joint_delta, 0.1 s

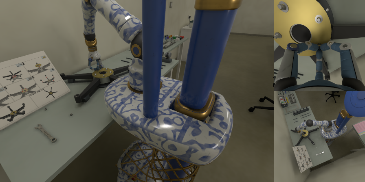R joints 5 51 -14 87 15 44 -30, 572 -133 859, 0 -1 -100, 100 9 0, 8, tips 0 -12 132, 11 5 132, -10 6 132. Torso joints 577. Base. Camera -230 452 1296, 49 -66 -56, -82 -58 -3

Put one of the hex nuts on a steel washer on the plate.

R458512437500573508740492t500507496i490494492m509494494 B500500500
